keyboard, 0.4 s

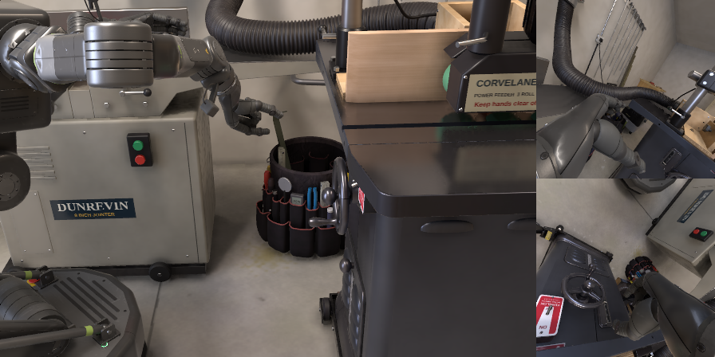R -7 531 1170, 89 41 19, -45 79 41, 30, tips 15 16 124, 15 78 125, 6 44 74, -10 40 66, -21 39 60. L -256 424 1482, 89 32 -33, -41 22 -88, 96, tips 15 12 123, 21 -106 124, 4 -106 125, -13 -107 122, -28 -104 102. Camera 1368, -1 50 87, 100 2 0

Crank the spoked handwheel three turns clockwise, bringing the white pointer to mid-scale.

R> d10 f31 w9 i23 e9 j4 x1
